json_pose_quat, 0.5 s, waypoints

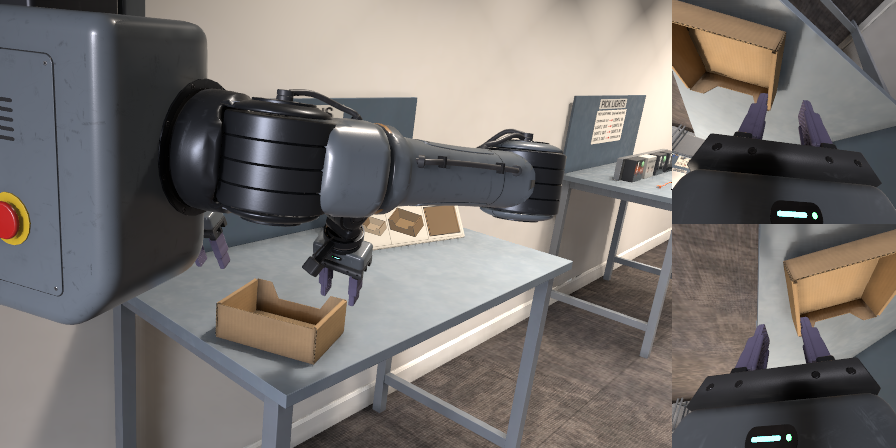R 528 -141 1003, 39 12 -91, -1 99 13, 45. L 535 141 1003, 39 -12 -91, -1 99 -14, 45. Base. Camera -463 -503 1449, 89 34 -29, 38 -92 9
{"right": {"position": [0.528, -0.141, 1.003], "rotation": [0.197, 0.008, 0.978, 0.063], "gripper": 0.045}, "left": {"position": [0.535, 0.141, 1.003], "rotation": [0.197, -0.016, 0.978, -0.066], "gripper": 0.045}, "base": [0.000, 0.000, 0.000]}

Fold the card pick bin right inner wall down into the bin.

{"right": {"position": [0.528, -0.143, 1.004], "rotation": [0.194, 0.007, 0.979, 0.064]}, "left": {"position": [0.536, 0.143, 1.005], "rotation": [0.193, -0.016, 0.979, -0.069]}}
